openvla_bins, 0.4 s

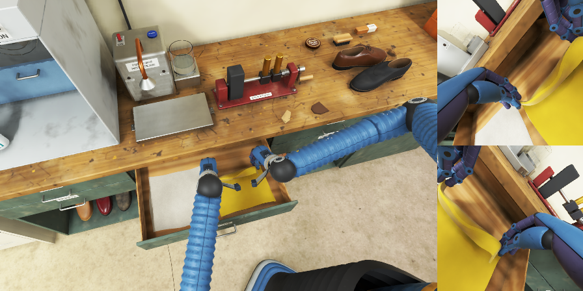R 161 80 1044, 0 37 93, -38 -86 35, 0, tips 14 28 144, 24 43 143, 6 38 141, -10 41 138. L -29 123 1022, -1 37 93, 12 92 -37, 0, tips 13 -32 144, 24 -46 144, 6 -41 140, -10 -42 137. Camera 1717, -2 -50 -87

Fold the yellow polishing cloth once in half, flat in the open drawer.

135 142 119 118 133 133 0 128 128 128 128 128 128 128 128 128 128 128 128 131 142 119 116 127 122 0 128 128 128 128 128 128 128 128 128 128 128 128
